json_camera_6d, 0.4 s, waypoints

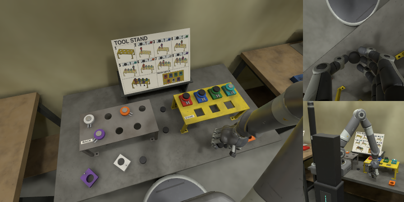R 383 231 767, -1 53 85, -90 -38 22, 33, tips 0 -26 176, 30 21 177, 0 30 179, -30 22 177. Base. Camera 839, 0 -54 -84
{"arm": {"position": [0.383, 0.231, 0.767], "rotation": [-0.439, 0.760, -0.478, -0.898, -0.378, 0.224], "gripper": 0.033, "thumb": [0.000, -0.026, 0.176], "index": [0.030, 0.021, 0.177], "middle": [0.000, 0.030, 0.179], "ring": [-0.030, 0.022, 0.177]}, "base": [0.000, 0.000, 0.000]}

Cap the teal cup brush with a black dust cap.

{"arm": {"position": [0.387, 0.173, 0.704], "rotation": [-0.440, 0.758, -0.481, -0.898, -0.378, 0.226], "gripper": 0.018, "thumb": [0.000, -0.020, 0.174], "index": [0.030, 0.020, 0.177], "middle": [0.000, 0.019, 0.176], "ring": [-0.030, 0.020, 0.177]}, "base": [0.000, 0.000, 0.000]}
